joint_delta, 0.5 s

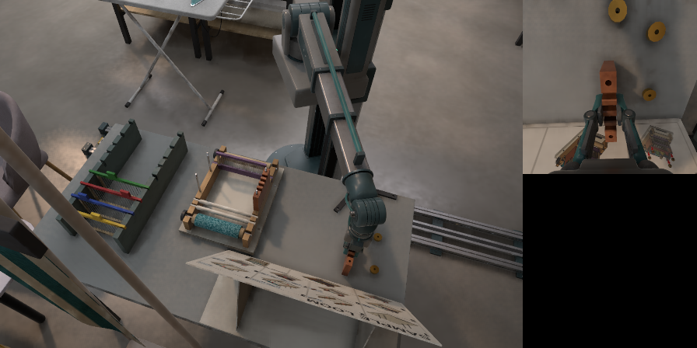R joints -84 86 163 163 0 -86 26, 126 780 61, 0 0 -100, -85 53 0, 18. Torso joints 704. Base. Camera 491 1188 1109, -13 -58 -81, -97 22 -1

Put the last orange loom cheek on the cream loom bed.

R516547491491500453484482 B500500500
